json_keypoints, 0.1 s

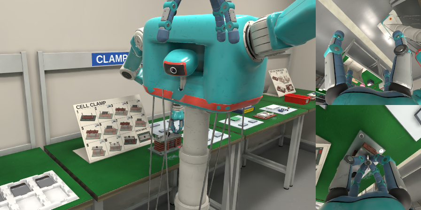R -256 -349 91, 0 0 -100, 15 99 0, 11, tips 0 -15 123, 14 0 123, 0 9 123, -10 0 122. L 427 336 615, 0 0 -100, 0 -100 0, 126, tips 0 73 123, 73 0 123, 0 -73 123, -73 0 123. Base. Camera 778 636 614, -65 -72 -25, -75 67 2
{"right": {"points": [-255.7, -349.1, 210.9, -258.3, -363.8, 90.8, -253.6, -333.5, 90.9], "thumb": [0.0, -14.8, 122.8], "index": [14.0, 0.0, 122.8], "middle": [0.0, 9.3, 122.7], "ring": [-9.8, 0.0, 122.2]}, "left": {"points": [427.6, 335.7, 734.6, 427.4, 262.6, 614.6, 427.4, 408.7, 614.5], "thumb": [0.0, 72.7, 123.1], "index": [72.8, 0.0, 123.1], "middle": [0.0, -72.8, 123.1], "ring": [-72.8, 0.0, 123.1]}, "base": [0.0, 0.0, 0.000]}

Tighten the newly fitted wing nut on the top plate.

{"right": {"points": [-256.2, -349.8, 210.0, -259.9, -358.7, 89.9, -252.8, -340.0, 90.0], "thumb": [0.0, -3.5, 117.0], "index": [-2.0, 0.0, 114.1], "middle": [0.0, -7.1, 113.1], "ring": [4.6, 0.0, 113.6]}, "left": {"points": [427.4, 335.5, 734.7, 427.2, 262.5, 614.7, 427.2, 408.6, 614.7]}, "base": [0.1, 0.0, 0.000]}
